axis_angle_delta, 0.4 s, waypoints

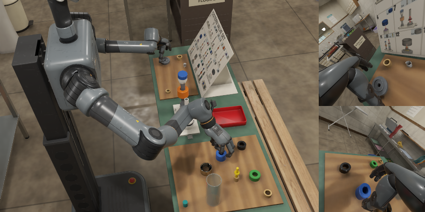R 586 -230 70, 0 1 -100, 63 -78 -1, 63, tips 17 7 123, 27 87 125, 6 87 125, -13 40 67. L 448 501 58, 0 0 -100, -52 -86 0, 96, tips 17 13 122, 29 -106 123, 6 -107 124, -13 -41 67. Base. Camera 283 -1166 1310, 4 71 -70, 99 -14 -8

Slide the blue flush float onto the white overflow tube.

right position: 0.0 0.2 -3.2; rotation: -0.78 -0.63 0.02 0.6; gripper: 6.3; thumb: 0.0 0.0 0.0; index: 0.0 0.0 0.0; middle: 0.0 0.0 0.0; ring: 0.0 0.0 0.0
left position: 0.0 0.0 0.0; thumb: 0.0 0.0 0.0; index: 0.0 0.0 0.0; middle: 0.0 0.0 0.0; ring: 0.0 0.0 0.0
base: 0.0 0.0 0.0
